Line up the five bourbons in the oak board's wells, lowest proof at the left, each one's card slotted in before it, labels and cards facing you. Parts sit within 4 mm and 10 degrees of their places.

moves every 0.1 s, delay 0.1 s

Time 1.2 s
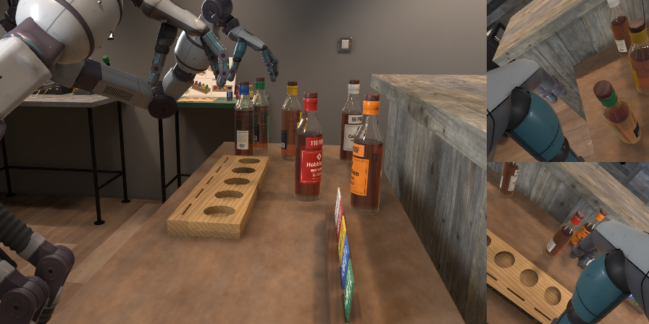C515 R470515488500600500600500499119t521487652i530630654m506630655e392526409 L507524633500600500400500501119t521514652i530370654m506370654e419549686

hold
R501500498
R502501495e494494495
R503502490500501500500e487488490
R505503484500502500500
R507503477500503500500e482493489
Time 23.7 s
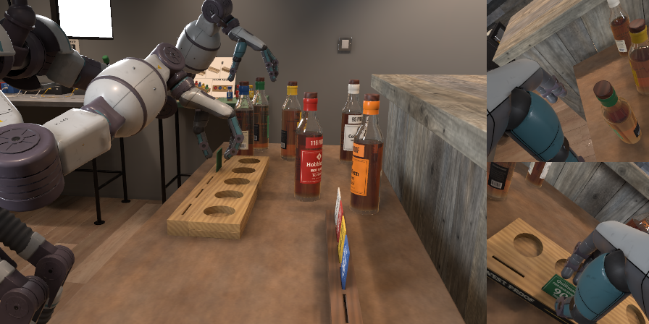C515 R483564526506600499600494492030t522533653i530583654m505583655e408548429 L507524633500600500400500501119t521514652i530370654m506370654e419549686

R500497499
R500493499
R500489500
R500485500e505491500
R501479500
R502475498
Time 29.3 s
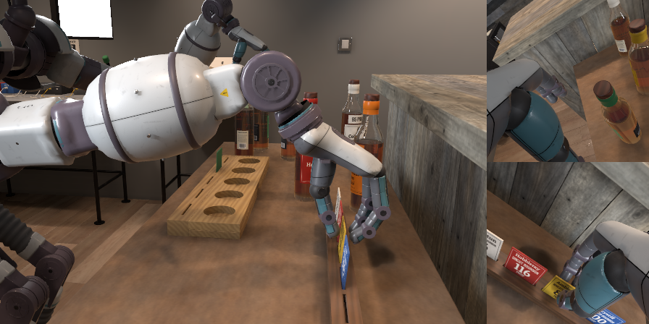C515 R538566409500600501600500491012t522543653i530576655m506574655e400533416 L507524633500600500400500501119t521514652i530370654m506370654e419549686

Rt500505500i500493500m500495500
Rt500505500i500493500m500494500
Rt500503500i500493500m500495500
Rt500503498i500498498m500500499
Rt501509496i499496497m500500498
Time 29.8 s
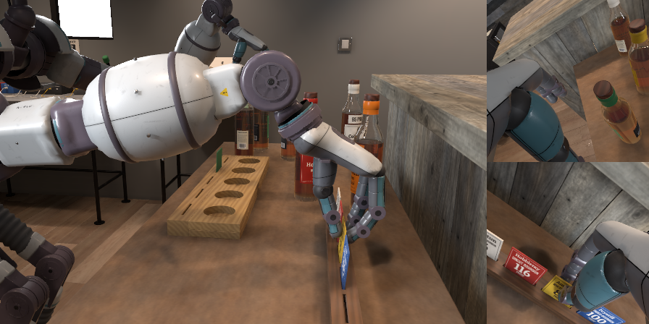C515 R538566409500600501600500491000t521547654i530567656m506566655e400533416 L507524633500600500400500501119t521514652i530370654m506370654e419549686

Rt502514495i499493496m500498498
hold
Rm500496498
R500498500i500492497
R500496500
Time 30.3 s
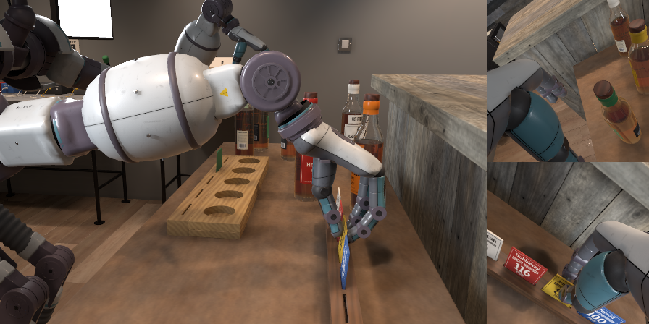C515 R538566409500600501600500491000t521550653i530568654m506567654e400533416 L507524633500600500400500501119t521514652i530370654m506370654e419549686

R500493500
R500491500e501493499
R500492500
R500493499
R500494500
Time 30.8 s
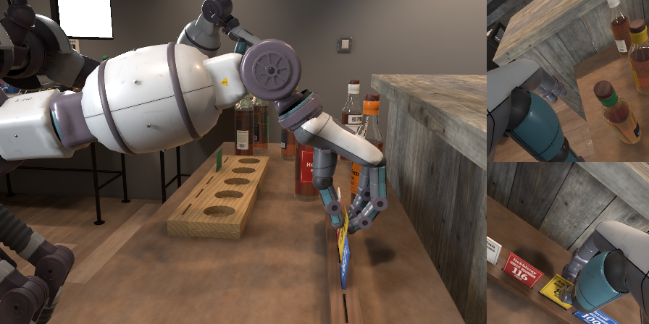C515 R538562409500600501600500491000t521550653i530567654m505567654e401530416 L507524633500600500400500501119t521514652i530370654m506370654e419549686

R500491500
R499487500
R496482500
R489479501
R480479504
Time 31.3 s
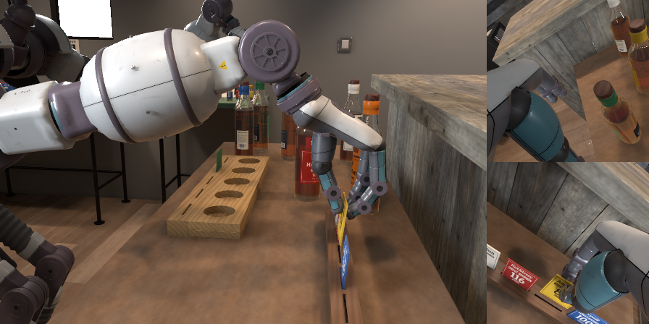C515 R537556409500600500600500491000t521550653i530567654m505567654e401528415 L507524633500600500400500501119t521514652i530370654m506370654e419549686

R475483513
R475488525
R479494538e484500489
R484499548500500500500
R488502552
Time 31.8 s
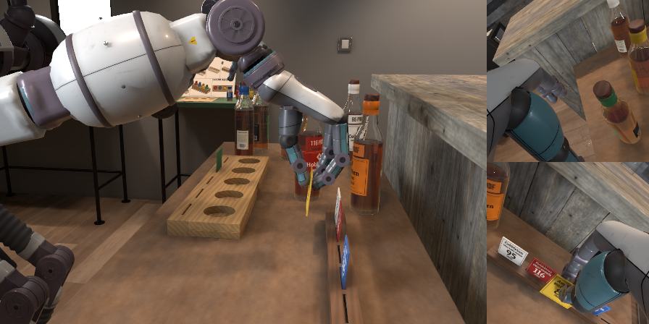C515 R525549421501600500600499491000t521550653i530567654m505567654e391527409 L507524633500600500400500501119t521514652i530370654m506370654e419549686

R489502553
R489502553
R489502552e505503504
R489501552501500500500
R489500551t500511496
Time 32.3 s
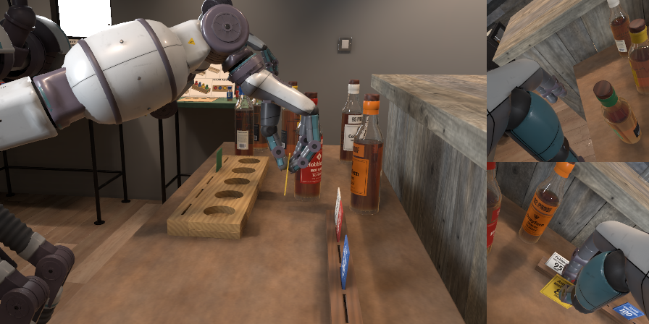C515 R519549452502600500600498491000t521550653i530567654m505567654e391530410 L507524633500600500400500501119t521514652i530370654m506370654e419549686

R489502551500499500500
R490501551
R489500551500500500500e515505511
R489500551
R488499551500500500500
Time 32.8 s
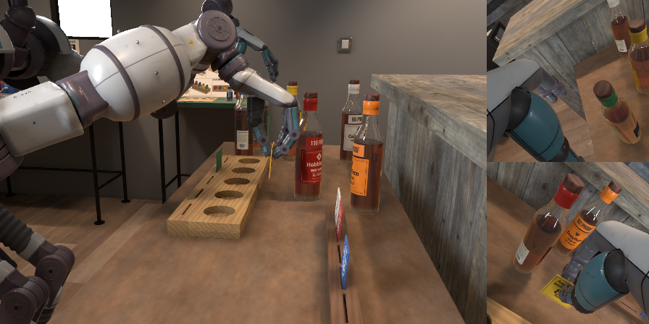C515 R513550477502600499600497491000t521550652i530567654m505567654e397534414 L507524633500600500400500501119t521514652i530370654m506370654e419550686

R488501553
R488502552500500499500e520507519
R489502551
R488502551
R487502552e523507525
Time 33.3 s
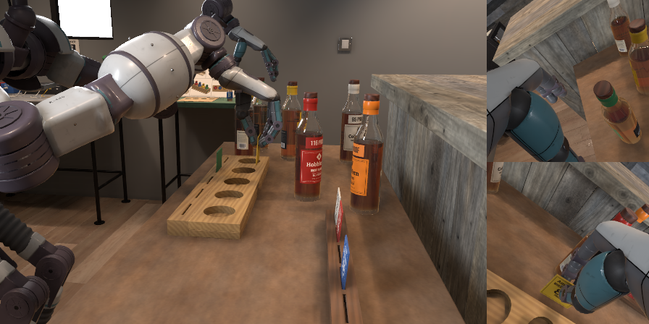C515 R507551504504600499599496491000t521550652i530567654m505567654e407538423 L507524633500600500400500501119t521514652i530370654m506370654e419549686

R488501552
R489501552
R489502552500499500500e524506531
R489502551500499499500
R487501547500500499500
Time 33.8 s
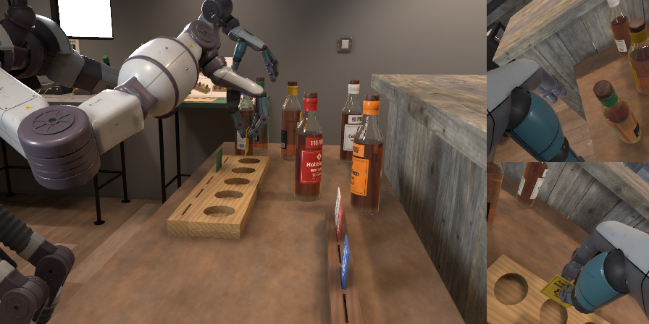C515 R501551532504600499600496491000t521550652i530567654m505567654e420542438 L507524633500600500400500501119t521514652i530370654m506370654e419549686

R483503541
R479506530e510505517
R476510519
R479512511
R484512507
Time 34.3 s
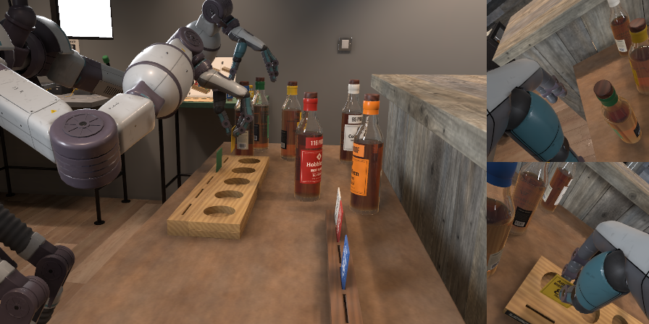C515 R491555549505600499599495491000t521550652i530567654m505567654e427545450 L507524633500600500400500501119t521514652i530370654m506370654e419550686

R492511503
R497509501
R500506500
R500502500
hold
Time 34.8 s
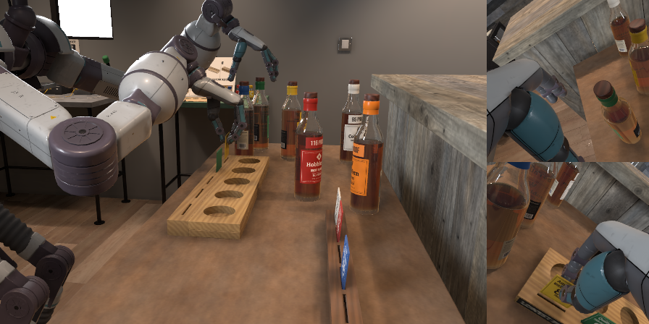C515 R488559550505600500599495491000t521550652i530567654m505567654e426548450 L507524633500600500400500501119t521514652i530370654m506370654e419550686

hold
R500501500500500499500
R499502500499501499500
R498503500499501498500
R498502501499501498500
R498503501500502498500
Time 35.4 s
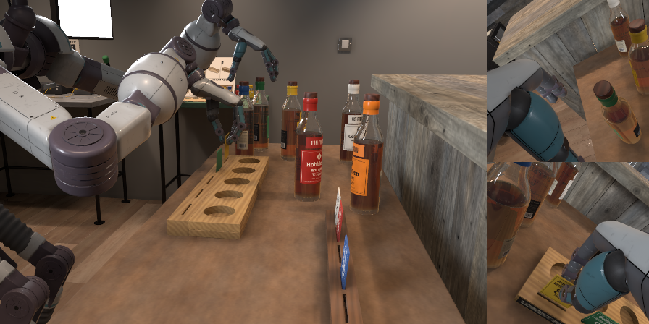C515 R488560550506600499599493490000t521550652i530567654m505567654e426549450 L507524633500600500400500501119t521514652i530370654m506370654e419550686

R498503501
R499502500
R500500500499500500500
R500500500
hold
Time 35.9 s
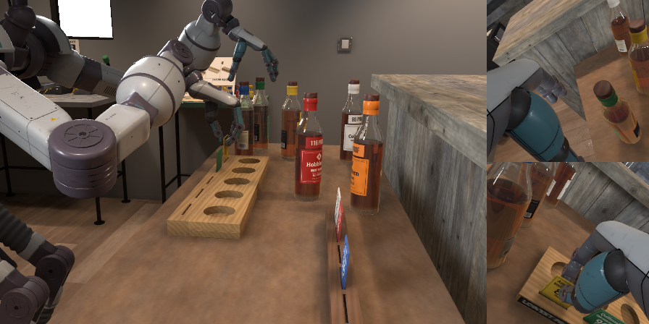C515 R487561550508600498599492488000t521550652i530567654m505567654e426550451 L507524633500600500400500501119t521514652i530370654m506370654e419550686

hold
R500501500
R500502500m501495498
R500503500
R500504500
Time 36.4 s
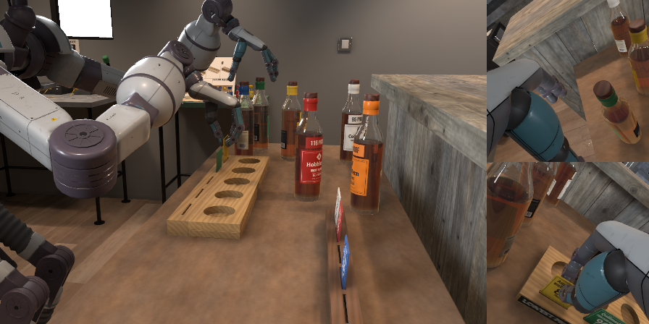C515 R487561550508600498599492488000t521550652i530567654m506567654e426550451 L507524633500600500400500501119t521514652i530370654m506370654e419550686

R500504500
R500504499
R500504499
R500504499
R500503500
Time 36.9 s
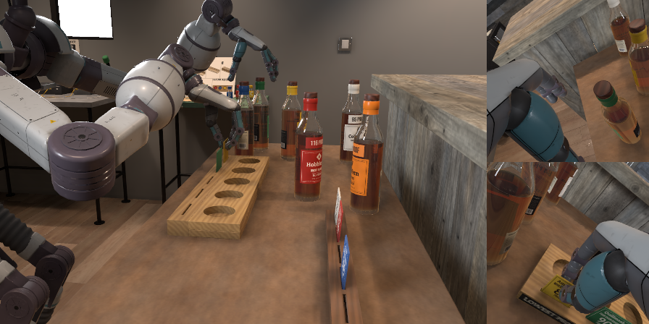C515 R487563550508600498599492489000t521550652i530567654m506567654e425551450 L507524633500600500400500501119t521514652i530370654m506370654e419550686

R500502500
hold
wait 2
Rt500505499i500496499m500498499
Rt500501500i500499500m500499500
Rt500499500i500501500m500501500
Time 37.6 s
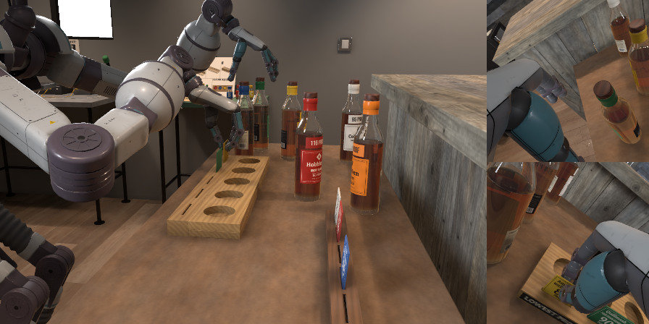C515 R487564550508600498599492489000t521549653i530567654m506567654e424551450 L507524633500600500400500501119t521514652i530370654m506370654e419550686

hold
Rt500499500i500501500m500501500
Rt500499500i500501500m500502500
Rt500495500i500505500m500506500
Rt500490500i500509500m500509500
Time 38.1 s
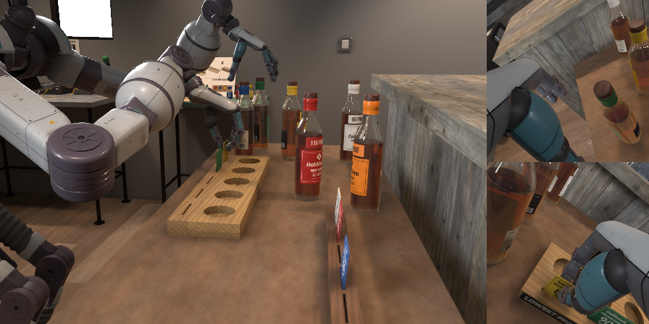C515 R487564550508600498599492488001t521547653i530569655m506569654e424551450 L507524633500600500400500501119t521514652i530370654m506370654e419550686

Rt500488500i500511500m500511500
Rt500489500i500510500m500510500
hold
hold
hold
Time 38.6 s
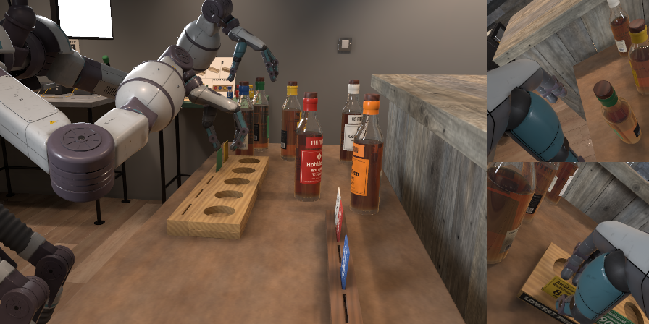C515 R487564550508600498599492488028t521534653i530582654m506582654e424551450 L507524633500600500400500501119t521514652i530370654m506370654e419550686

hold
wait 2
R500497500e500496498
R500494500
R500488500
R499484500
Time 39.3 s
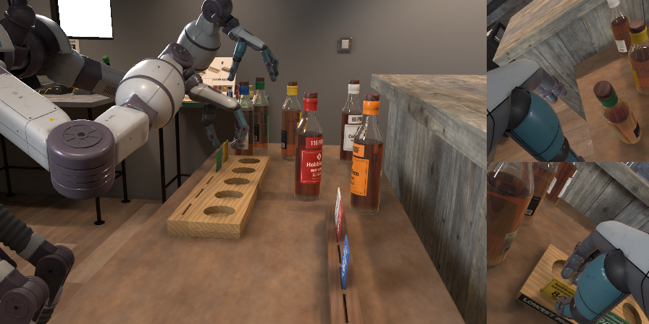C515 R487562550508600498599491489030t521533653i530583655m506583654e425550450 L507524633500600500400500501119t521514652i530370654m506370654e419549686

R499477500
R500474498
R502476487e501486491
R504483475501500501500
R506491462
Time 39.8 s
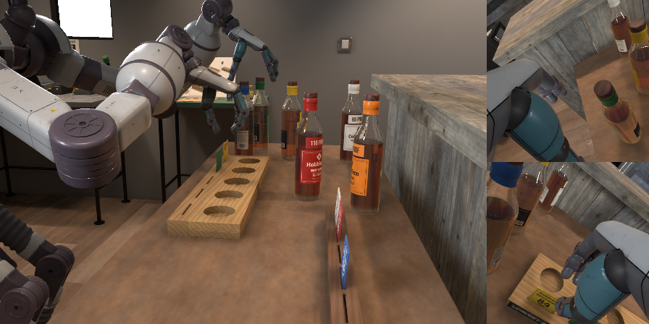C515 R487551547508600498599491488030t521533653i530583655m506583654e427545450 L507524634500600500400500501119t521514652i530370654m506370654e419549686

R508496455501499502500e478493464
R508499450500499502500
R508498448500499502500
R507498448501500502500
R507500448501500502500e468490466
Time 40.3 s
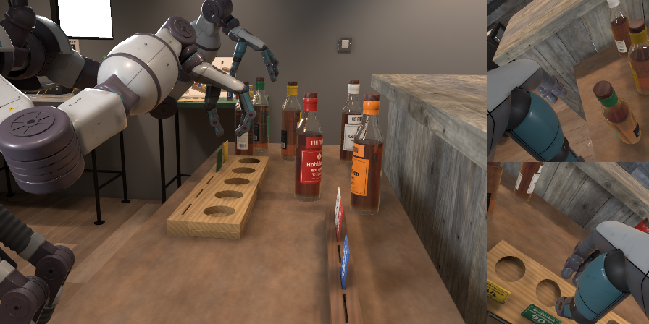C515 R491549522505600499599495490030t521533653i530583655m506583654e415541432 L507524633500600500400500501119t521514652i530370654m506370654e419550686

R508500448500500502500
R508500448500499502500
R507501449501499502500
R508500449
R510500449501500501500e474488478
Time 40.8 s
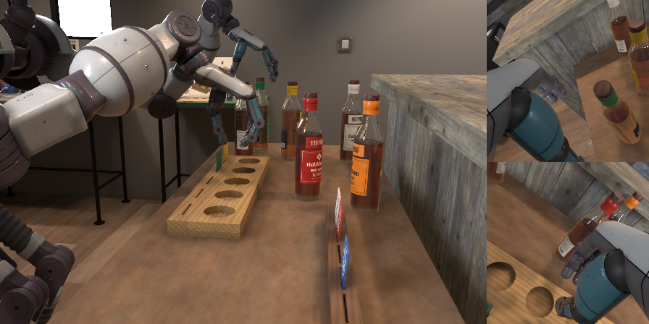C515 R495549491501600500600499491030t521533653i530583655m506583654e395536414 L507524633500600500400500501119t521514652i530370654m506370654e419549686

R513499450500500501500
R518500451
R523501453500500500500
R525502453
R525502455e495494497
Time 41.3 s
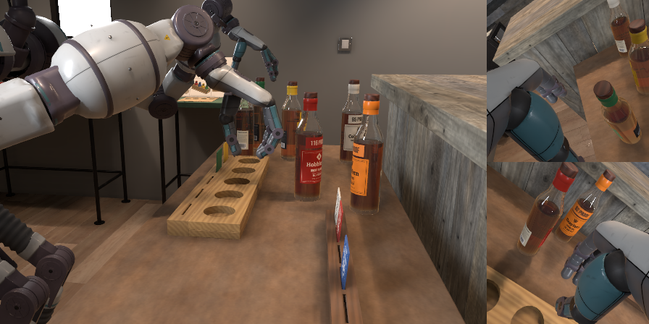C515 R503549468499600500600501491030t521533653i530583655m506583654e388532408 L507524633500600500400500501119t521514652i530370654m506370654e420550686

R531502461
R537502469
R544504479
R548503486
R545504491
